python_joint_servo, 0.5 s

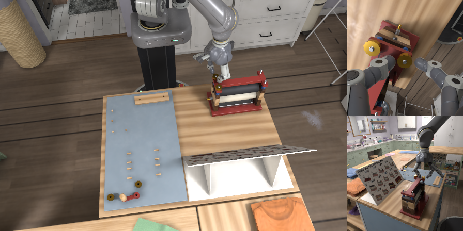R joints 24 23 67 120 -42 62 -161, 422 239 200, 0 1 -100, -93 -36 0, 33, tips 0 -29 176, 30 125 157, 0 27 178, -30 125 157. Torso joints 806. Base. Camera 1158 -5 1055, -54 4 -84, 13 99 -4
arm.servo_j([0.427, 0.393, 1.161, 2.100, -0.739, 1.081, -2.819])
arm.gripper.move(0.033)
arm.move_thumb(0.000, -0.029, 0.176)
arm.move_index(0.030, 0.125, 0.157)
arm.move_middle(0.000, 0.027, 0.178)
arm.move_ring(-0.030, 0.125, 0.157)
torso.move(0.806)
base.move(0.000, 0.000, 0.000)

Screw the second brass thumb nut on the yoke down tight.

arm.servo_j([0.425, 0.393, 1.160, 2.100, -0.738, 1.081, -2.815])
arm.gripper.move(0.009)
arm.move_thumb(0.000, -0.021, 0.174)
arm.move_index(0.030, 0.124, 0.158)
arm.move_middle(0.000, 0.018, 0.176)
arm.move_ring(-0.030, 0.124, 0.157)
